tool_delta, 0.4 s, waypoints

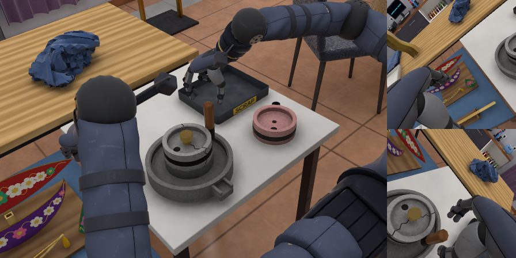R -14 574 799, 1 100 0, -88 0 47, 53, tips 15 13 124, 23 82 126, 7 81 125, -10 40 66, -21 39 60. L -182 477 477, 0 100 0, 63 0 -77, 96, tips 15 12 123, 21 -106 124, 4 -106 125, -13 -107 122, -28 -104 102. Camera 785, -5 65 76, 100 8 0

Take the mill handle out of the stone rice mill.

R500500506500500500501t500499500i500500500m500500500r500500500l501500499 L500499500
